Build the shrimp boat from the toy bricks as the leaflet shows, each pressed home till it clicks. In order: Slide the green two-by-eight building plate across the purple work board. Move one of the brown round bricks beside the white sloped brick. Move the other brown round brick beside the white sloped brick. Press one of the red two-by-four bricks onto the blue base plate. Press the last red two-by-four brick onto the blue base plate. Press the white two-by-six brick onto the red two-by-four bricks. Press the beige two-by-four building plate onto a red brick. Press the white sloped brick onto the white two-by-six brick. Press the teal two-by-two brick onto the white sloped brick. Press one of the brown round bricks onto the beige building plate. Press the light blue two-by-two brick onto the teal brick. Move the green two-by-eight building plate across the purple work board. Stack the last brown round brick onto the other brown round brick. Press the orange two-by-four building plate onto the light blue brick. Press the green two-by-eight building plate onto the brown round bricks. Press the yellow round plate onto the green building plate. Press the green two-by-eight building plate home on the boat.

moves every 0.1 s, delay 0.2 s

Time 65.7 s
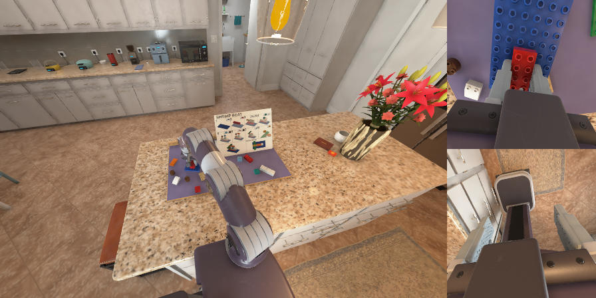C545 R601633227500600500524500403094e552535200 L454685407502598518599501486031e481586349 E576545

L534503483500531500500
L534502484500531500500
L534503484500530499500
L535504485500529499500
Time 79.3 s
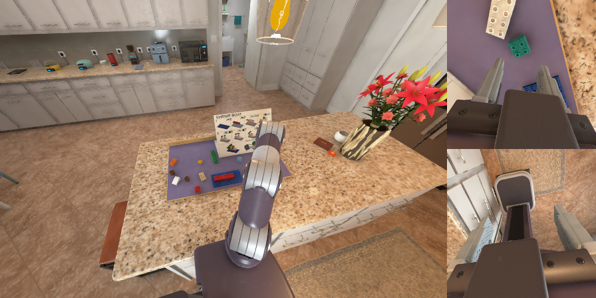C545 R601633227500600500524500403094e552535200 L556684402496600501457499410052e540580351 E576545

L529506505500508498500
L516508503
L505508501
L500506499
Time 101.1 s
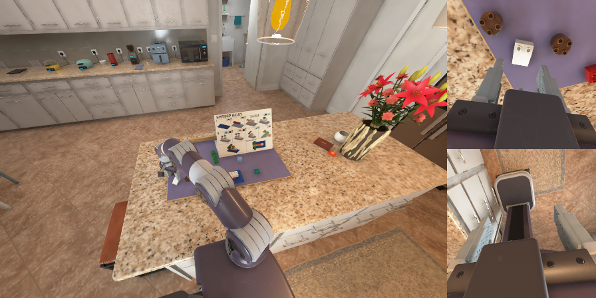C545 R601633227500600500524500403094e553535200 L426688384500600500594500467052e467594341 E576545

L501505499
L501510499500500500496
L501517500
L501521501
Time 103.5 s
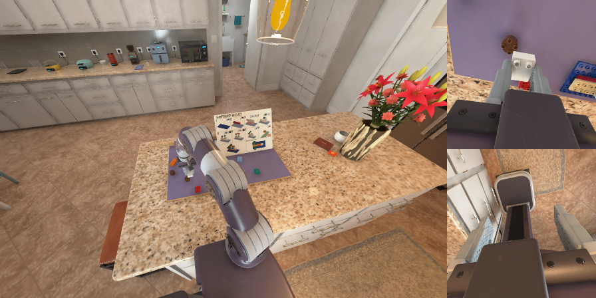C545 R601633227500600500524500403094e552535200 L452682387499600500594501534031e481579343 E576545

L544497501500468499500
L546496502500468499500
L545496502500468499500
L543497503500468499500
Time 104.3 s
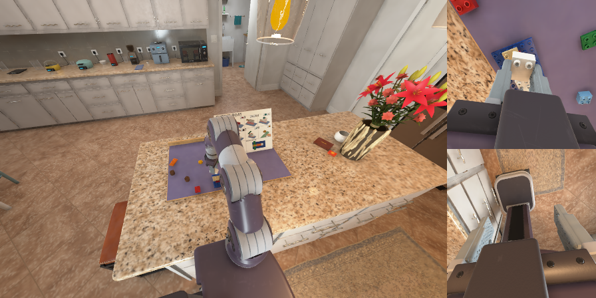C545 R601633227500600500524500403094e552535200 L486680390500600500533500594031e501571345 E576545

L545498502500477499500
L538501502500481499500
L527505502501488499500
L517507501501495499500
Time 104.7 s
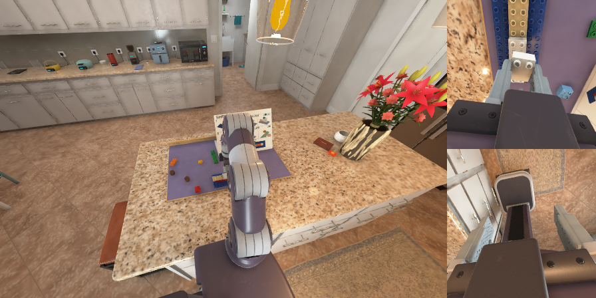C545 R601633227500600500524500403094e552535200 L508679391500600500489500599031e512569346 E576545

L507507499
L502506499500500500500
L499503499
hold
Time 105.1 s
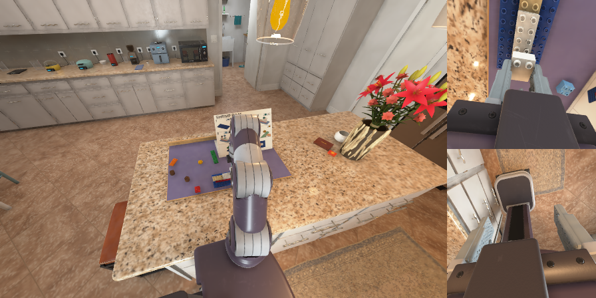C545 R601633228500600500524500403094e552535200 L516682392500600500478500598031e517571347 E576545

hold
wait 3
L499499499
hold
hold
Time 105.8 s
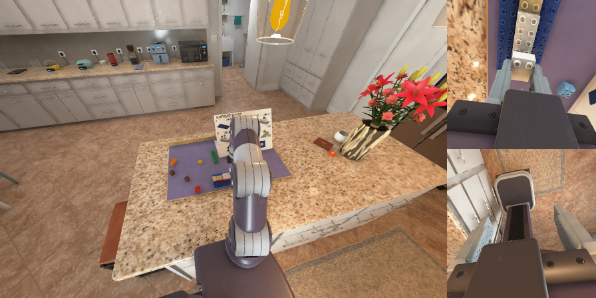C545 R601633227500600500524500403094e552535200 L516683392500600500478500598031e517572347 E576545

hold
L500505498501500498500
L501510497501500496500
L500511497501500496500
L500508498
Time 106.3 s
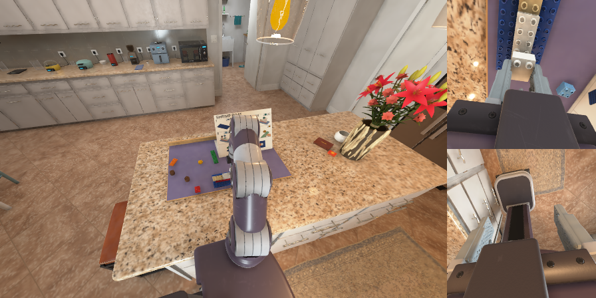C545 R601633227500600500524500403094e552535200 L516683392500600500478500598031e517572348 E576545

L502505499
L503501500
L501501500
L499501501
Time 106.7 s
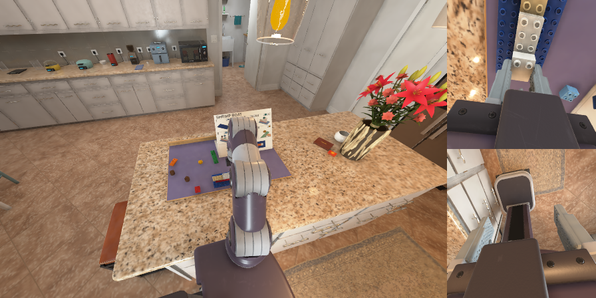C545 R601633228500600500524500403094e552535200 L517688391505600501478500598031e516575349 E576545

L497501500
L496501499
L497501497
L498501495
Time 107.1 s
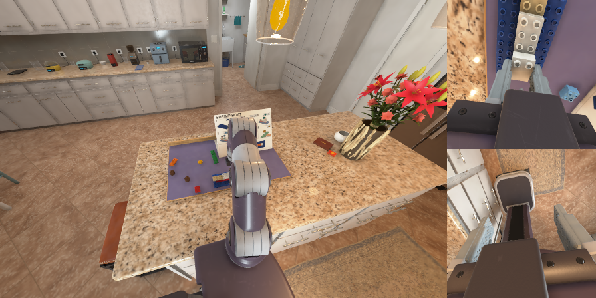C545 R601633228500600500524500403094e552535201 L516688392505600501478500598031e515575350 E576545

L500501495
L502501495
L502501497
L502501499
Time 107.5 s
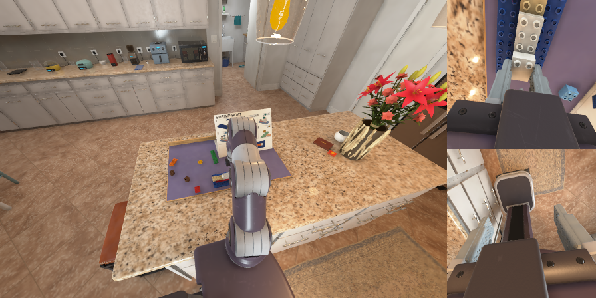C545 R601633228500600500524500403094e552535200 L516688391505600502478499598031e515574348 E576545

L500502499
L499504499
L499508499
L500512499
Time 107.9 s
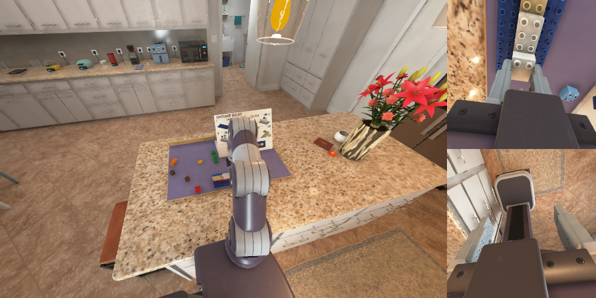C545 R601633228500600500524500403094e552535200 L517688391504600501478500598031e516575349 E576545

L500512499
hold
L500508499
L501504499
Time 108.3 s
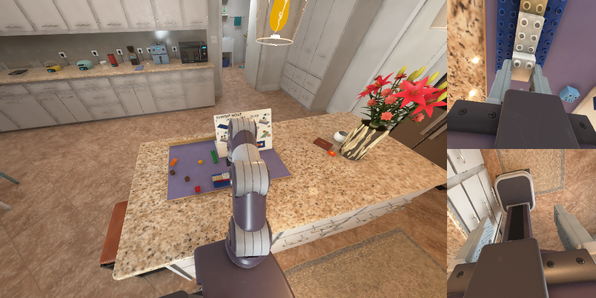C545 R601634228500600500524500403094e552535202 L516689393504600502478499598031e515576351 E576545

hold
hold
hold
L501506499
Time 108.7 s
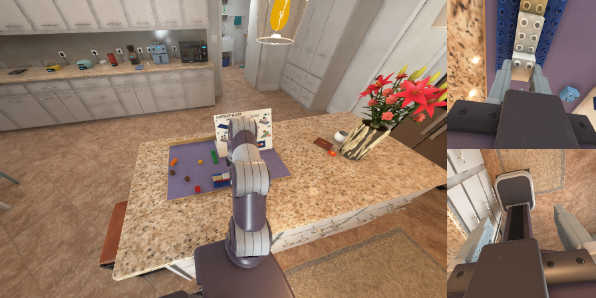C545 R601633228500600500524500403094e552535201 L517688392504600502478499598031e516575350 E576545

L500509499
L500511499
L500513499
hold
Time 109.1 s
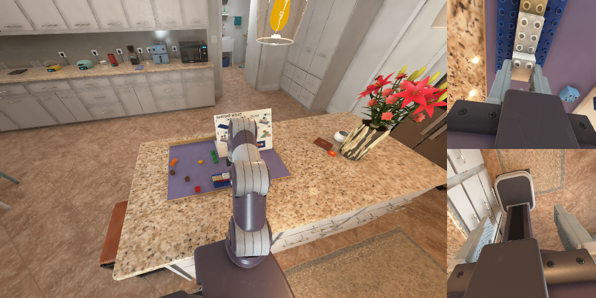C545 R601633228500600500524500403094e552535201 L517689392504600502478499598031e516576350 E576545

hold
L501508499
L501504498
L501503498
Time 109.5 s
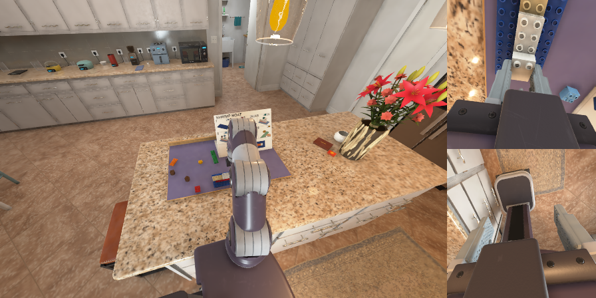C545 R601634228500600500524500403094e552535202 L516689393504600502478499598031e515576351 E576545

hold
hold
L500499499500500500500
hold
hold
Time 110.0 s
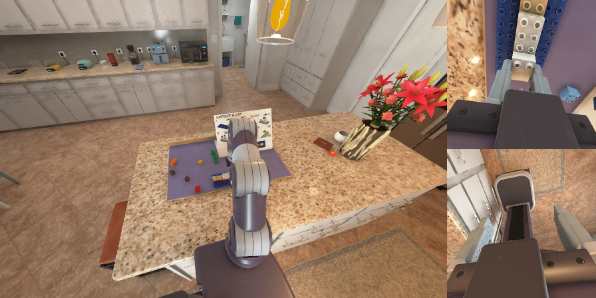C545 R601633228500600500524500403094e552535201 L517689392504600502478499598031e516575350 E576545

hold
L500499499500500500514
L500499499500500500511
hold
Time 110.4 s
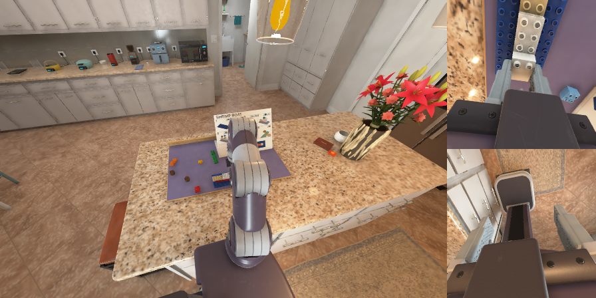C545 R601633228500600500524500403094e552535200 L517689391504600502478499598031e516575349 E576545

hold
hold
L500494498
L500486498499500500500
L508477501499500500505
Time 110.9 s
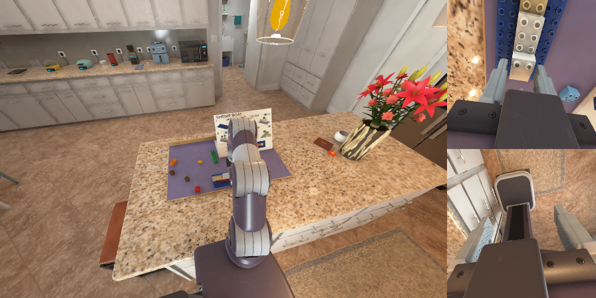C545 R601633227500600500524500403094e552535200 L517689391504600502478499598042e516575349 E576545

L520471504
L536478509500501501500
L549491513499501502504
L556502515
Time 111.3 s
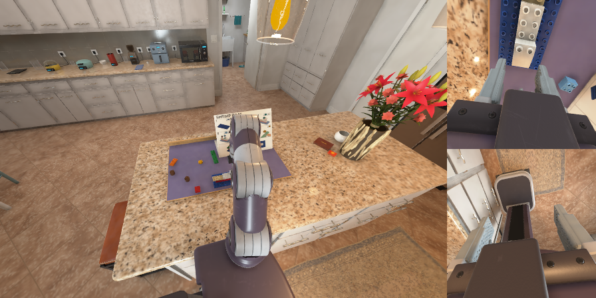C545 R601633227500600500524500403094e552535200 L521680392504600501478500598047e518570346 E576545

L558507516500500501500
L552511514500500501500
L544514511500501501500
L528515507
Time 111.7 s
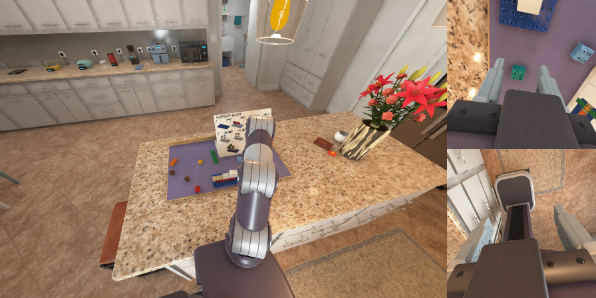C545 R601633228500600500524500403094e552535200 L539679398502600500479500598051e531574349 E576545

L513514503501500499504
L503512500
L500508499501500500497
L499504498
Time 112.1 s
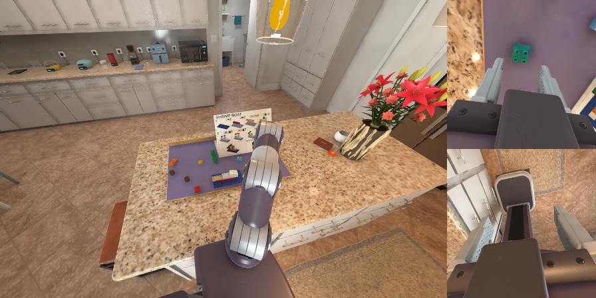C545 R601633227500600500524500403094e552535200 L555686402500600500480500598055e539583352 E576545

hold
hold
hold
hold
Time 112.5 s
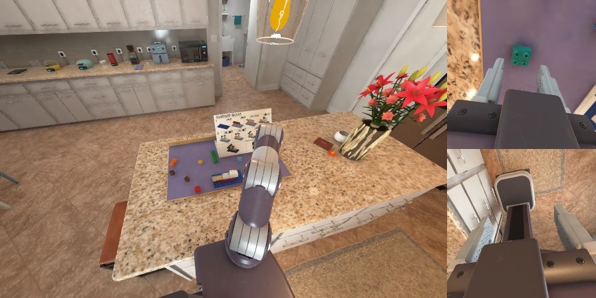C545 R601633227500600500524500403094e552535200 L556688402500600500479500598052e540584352 E576545

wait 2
L499504498500500499503
L499510497500500499494
L499517497
L499521498500501500500
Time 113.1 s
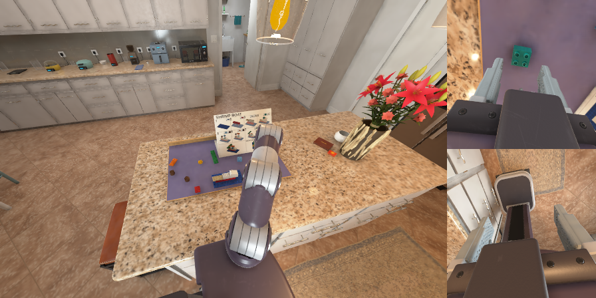C545 R601633227500600500524500403094e552535200 L555690402500600500479500598055e540585353 E576545

L499519498
L498514498
L499507498
L499502498501500500460
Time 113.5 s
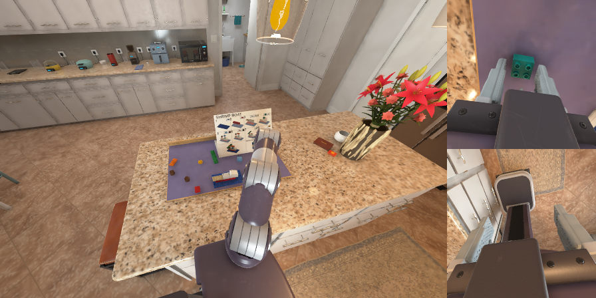C545 R601633227500600500524500403094e552535200 L555698401500600500480500598046e540591354 E576545

L499499499500500500460
L499499498500500500490
L499499499500500500490
L500498499500500500490
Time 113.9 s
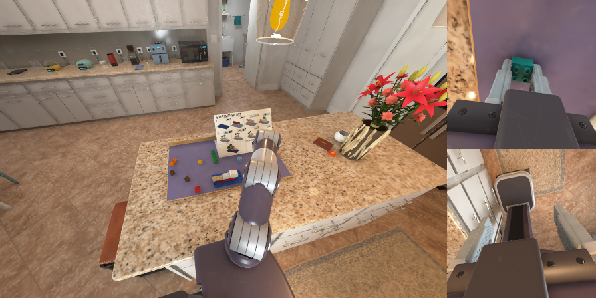C545 R601633227500600500524500403094e552535200 L555700401500600500480500598031e540592355 E576545

L499491499
L497481498
L493467497
L487458495500499500500
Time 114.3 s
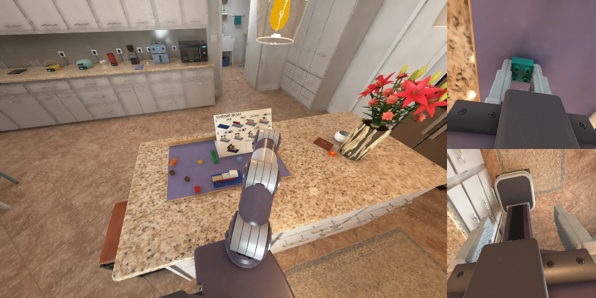C545 R601633227500600500524500403094e552535200 L555697401500600500480500598031e540591354 E576545

L474459491
L461466487
L451478484
L445488484499499501500
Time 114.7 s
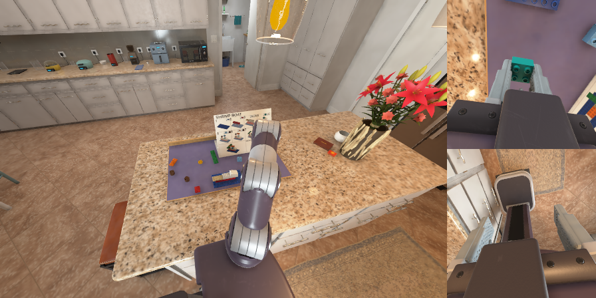C545 R601633227500600500524500403094e552535200 L547682399501600501480499598031e535578350 E576545

L443495485
L444497486
L447498487500499500500
L453498487
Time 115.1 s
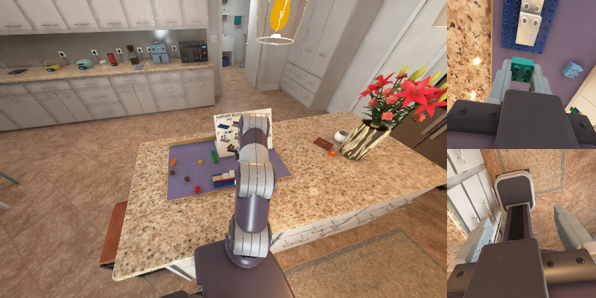C545 R601633228500600500524500403094e552535200 L525677393501600500479500598031e523569346 E576545

L466502490
L479506494
L490507498
L497506500500500501500
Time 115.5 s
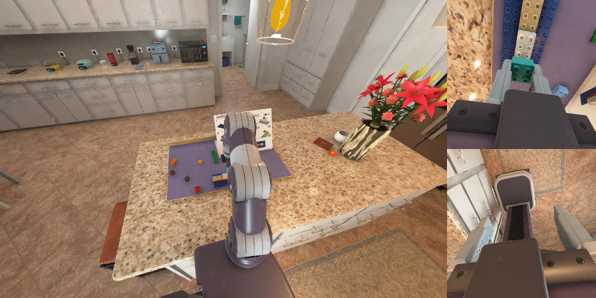C545 R601633228500600500524500403094e553535200 L508678389501600500478500598031e513567344 E576545

hold
L500501499
hold
hold
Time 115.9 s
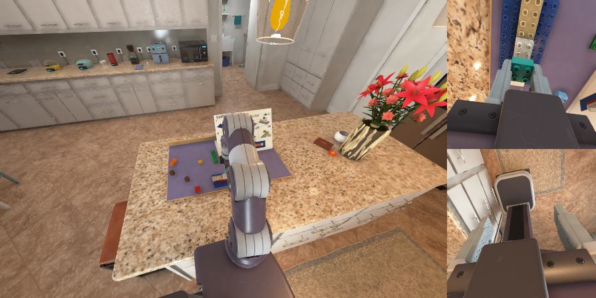C545 R601633227500600500524500403094e552535200 L506680389500600500478500598031e511569345 E576545

L499504498
L498510498
L498514499
L500515500
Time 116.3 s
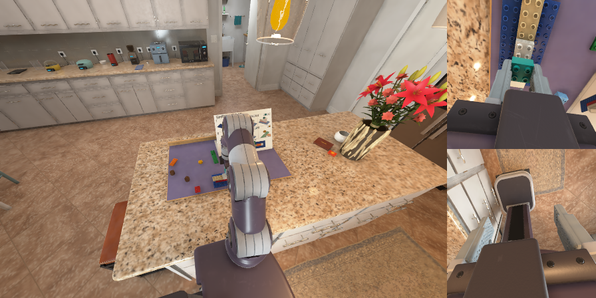C545 R601633228500600500524500403094e552535200 L506682389500600500478500598031e511569345 E576545

L502512499
L502507499
L502503500
L502503500
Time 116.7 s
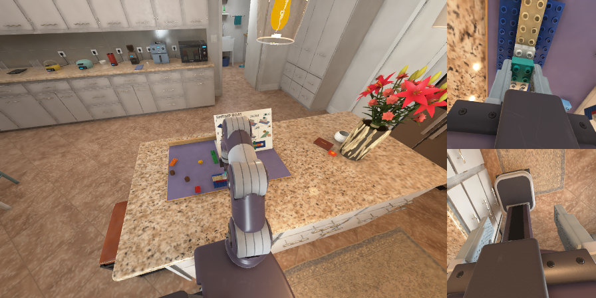C545 R601633227500600500524500403094e552535200 L506688389500600500478500598031e511574348 E576545

L502503501
L501504502
hold
L501504500
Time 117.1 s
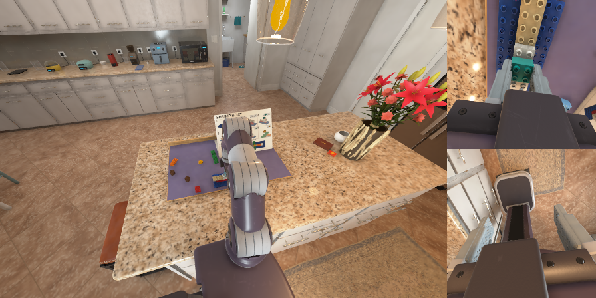C545 R601633228500600500524500403094e553535201 L507688390500600500478500598031e511574349 E576545

L501505498
L501505496
L501505495
hold
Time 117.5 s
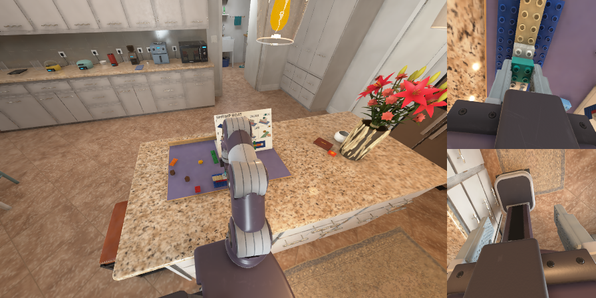C545 R601633228500600500524500403094e552535201 L507688390500600500478500598031e511574349 E576545

hold
L501505496
L501506497
L501507498
L500511498
L500514498
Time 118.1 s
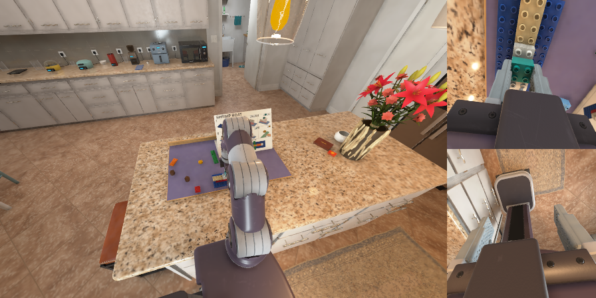C545 R601633228500600500524500403094e552535201 L507688390501600501478499598031e511574348 E576545

L500515497
hold
L500511498
L500508498
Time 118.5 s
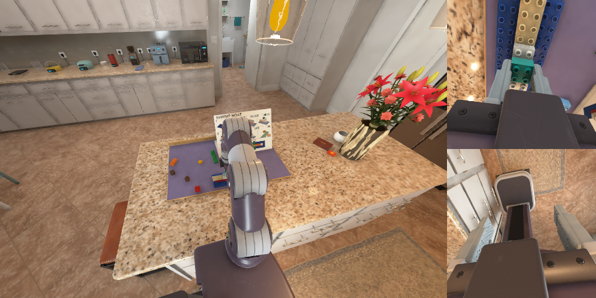C545 R601634228500600500524500403094e552536202 L506688391500600502478499598031e511575350 E576545

L500507498
hold
hold
L500504498
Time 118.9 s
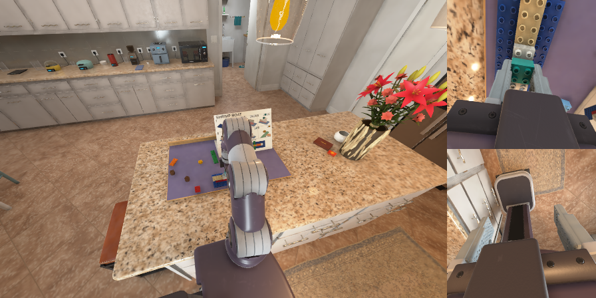C545 R601633228500600500524500403094e552535201 L506688390500600501478499598031e511575349 E576545

L500502497
hold
L499502498
L500502498
hold
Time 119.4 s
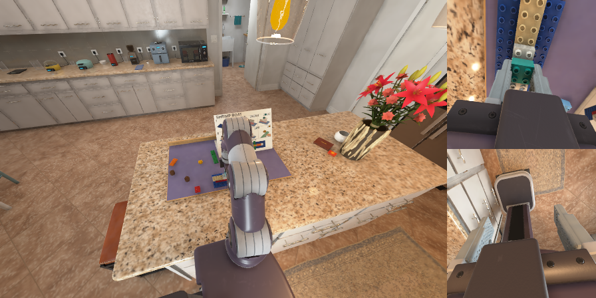C545 R601633228500600500524500403094e552535200 L506688389500600500478500598031e511574348 E576545

L499502499
L498502500
L497502499
L496502498
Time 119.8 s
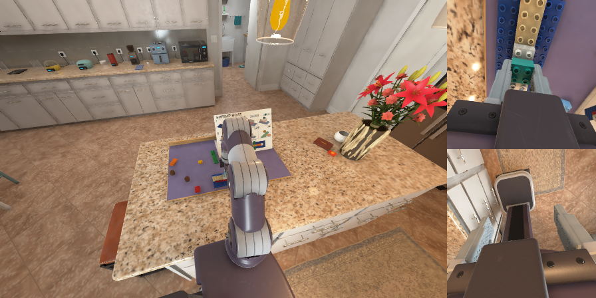C545 R601633228500600500524500403094e552535201 L506688390500600500478500598031e511575349 E576545

L497502496
L499501495
L501501495
L502502496
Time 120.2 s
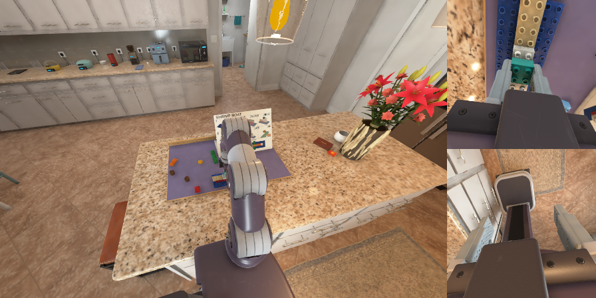C545 R601633228500600500524500403094e552535200 L505688389500600501478499598031e510575348 E576545

L503502498
L503502500
L502503500
L499505500
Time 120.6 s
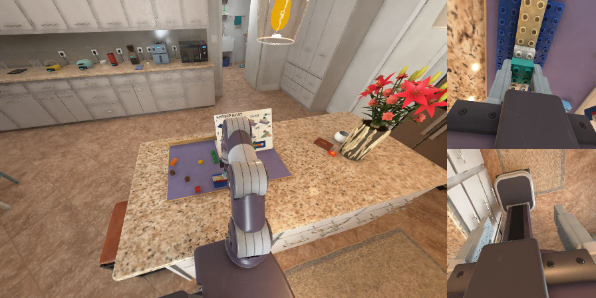C545 R601633228500600500524500403094e553535200 L507688389500600501478499598031e511574348 E576545

L499510499
L499514498
L499515498
hold
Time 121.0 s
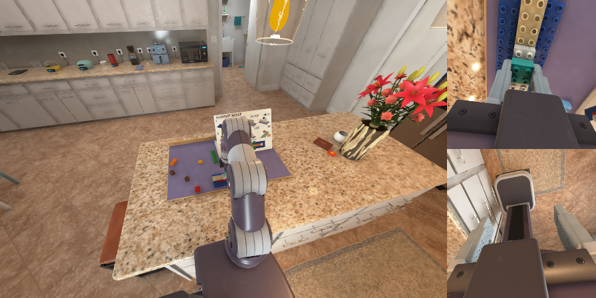C545 R601634228500600500524500403094e552535202 L506689390500600501478499598031e510575350 E576545

L500510499
L500505499
L500504499
hold
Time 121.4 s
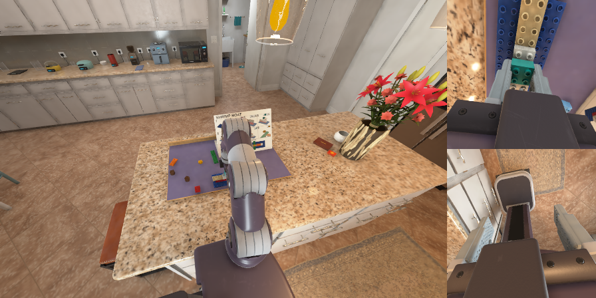C545 R601634228500600500524500403094e552535201 L506689390500600500478500598031e510575350 E576545

hold
L500506499
L500509499
L500512499
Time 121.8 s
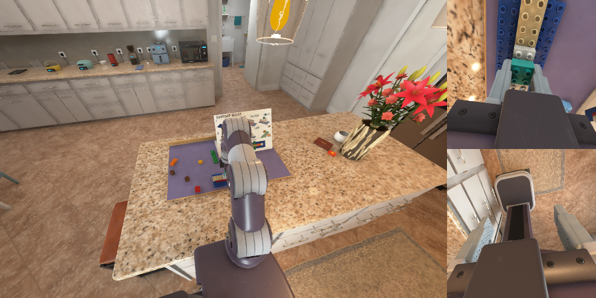C545 R601633228500600500524500403094e552535201 L506689390500600500478500598031e511575349 E576545

L500514500
hold
L500513500
L500509499
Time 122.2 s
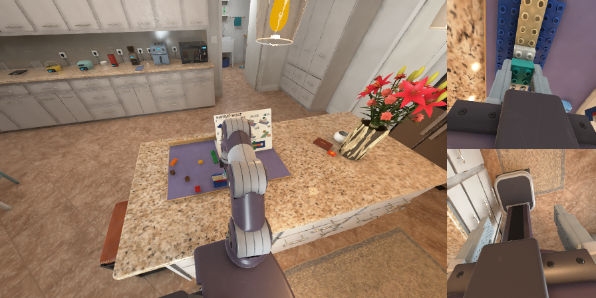C545 R601634228500600500524500403094e552535202 L506689391500600501478500598031e510576351 E576545

L500506499
L500505499
hold
hold
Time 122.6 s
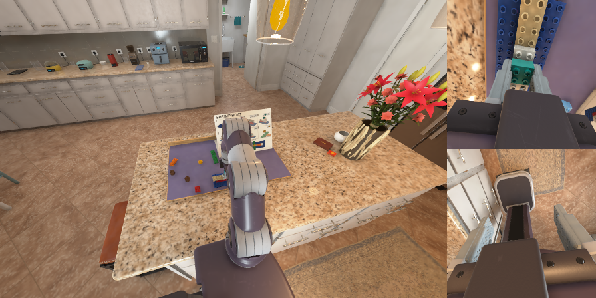C545 R601633228500600500524500403094e552535201 L506689390500600500478500598031e511575349 E576545

L500507499
L500510500
L500513500
L500515500
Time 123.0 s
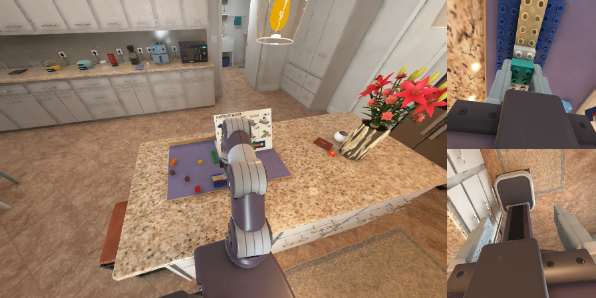C545 R601633228500600500524500403094e552535201 L506689390500600500478500598031e511575350 E576545

hold
hold
L500511500
L500506500
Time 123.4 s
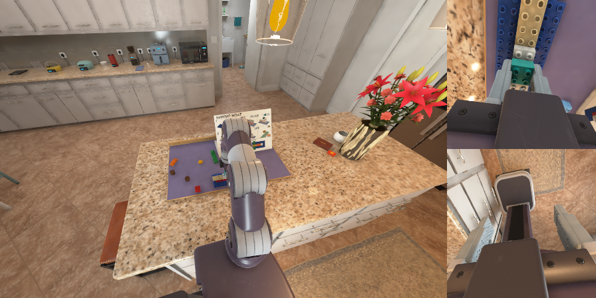C545 R601634228500600500524500403094e552535202 L506689391500600501478499598031e510576351 E576545

L499505500
hold
hold
hold
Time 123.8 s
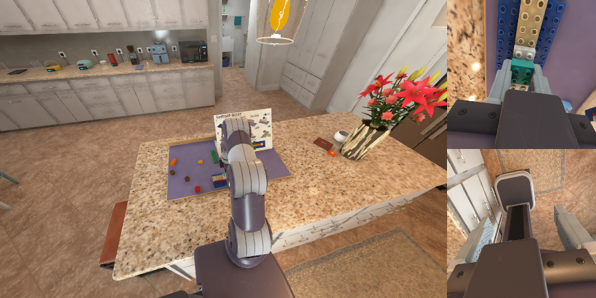C545 R601633228500600500524500403094e552535201 L506689390501600500478500598031e510575349 E576545

L500503500
L500501500
L500500500
L501500500
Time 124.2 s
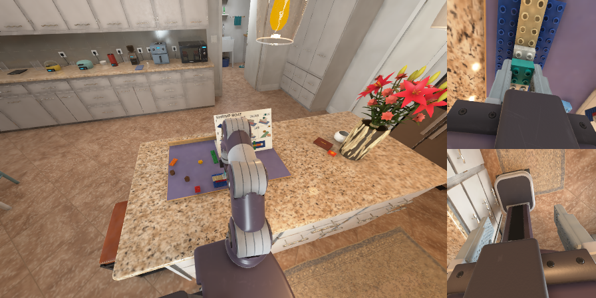C545 R601633228500600500524500403094e552535201 L506689390500600500478500598031e510575349 E576545

hold
L501502499
hold
hold
